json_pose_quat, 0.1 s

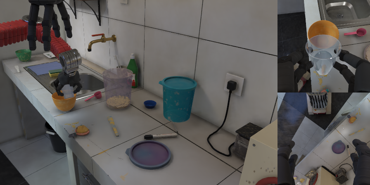R 465 81 504, 0 0 -100, 0 100 0, 126, tips 18 -74 147, 18 74 147, -18 74 147, -18 -74 147. L 303 501 157, -32 48 -82, 82 57 0, 47, tips 19 30 146, 18 -33 147, -18 -31 146, -18 29 146. Camera 771 -553 654, -10 90 -42, 99 12 1
{"right": {"position": [0.465, 0.081, 0.504], "rotation": [0.001, 0.001, -1.000, 0.000], "gripper": 0.126, "thumb": [0.018, -0.074, 0.147], "index": [0.018, 0.074, 0.147], "middle": [-0.018, 0.074, 0.147], "ring": [-0.018, -0.074, 0.147]}, "left": {"position": [0.303, 0.501, 0.157], "rotation": [0.267, -0.443, -0.844, -0.142], "gripper": 0.047, "thumb": [0.019, 0.030, 0.146], "index": [0.018, -0.033, 0.147], "middle": [-0.018, -0.031, 0.146], "ring": [-0.018, 0.029, 0.146]}}

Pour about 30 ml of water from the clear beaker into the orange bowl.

{"right": {"position": [0.464, 0.081, 0.504], "rotation": [0.000, 0.000, -1.000, 0.000]}, "left": {"position": [0.291, 0.508, 0.156], "rotation": [0.235, -0.444, -0.857, -0.120], "gripper": 0.032, "thumb": [0.018, 0.016, 0.142], "index": [0.018, -0.011, 0.141], "middle": [-0.018, -0.009, 0.141], "ring": [-0.018, 0.009, 0.141]}}
